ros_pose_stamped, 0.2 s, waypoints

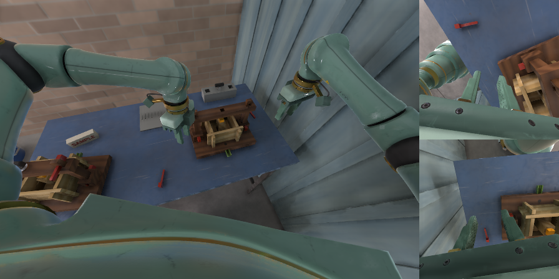R 522 -201 232, 0 0 -100, -57 82 0, 45. L 377 149 209, -13 -2 -99, 96 -24 -12, 32. Base. Camera 118 12 613, 54 9 -84, 17 -99 0
right_pose: {position: {x: 0.5222, y: -0.2006, z: 0.2318}, orientation: {x: -0.296, y: 0.955, z: 0.001, w: 0.000}}
right_gripper: {position: 0.0446}
left_pose: {position: {x: 0.3766, y: 0.1491, z: 0.2088}, orientation: {x: -0.787, y: -0.614, z: 0.057, w: 0.032}}
left_gripper: {position: 0.0318}
base: {forward: 0.0000, left: 0.0000, turn_left: 0.000}

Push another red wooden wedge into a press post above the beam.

right_pose: {position: {x: 0.5221, y: -0.2006, z: 0.2319}, orientation: {x: -0.295, y: 0.955, z: 0.001, w: 0.000}}
left_pose: {position: {x: 0.3535, y: 0.1653, z: 0.2010}, orientation: {x: -0.675, y: -0.734, z: 0.061, w: 0.049}}
base: {forward: -0.0001, left: 0.0000, turn_left: 0.000}
